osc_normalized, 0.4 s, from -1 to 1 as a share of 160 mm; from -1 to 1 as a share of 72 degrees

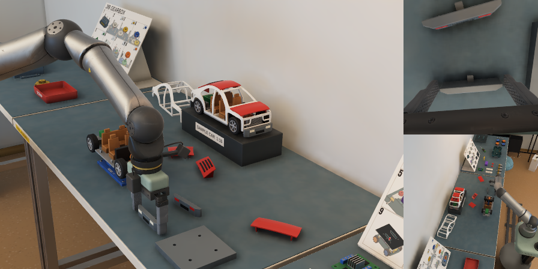R 396 -514 16, 0 0 -100, 0 -100 0, 110. Base. Camera -82 -1468 671, 50 77 -39, 84 -54 0

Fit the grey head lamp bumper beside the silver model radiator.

[0.000, 0.000, -0.004, 0.000, 0.000, 0.000, -0.58, 0.000, 0.000, 0.000]
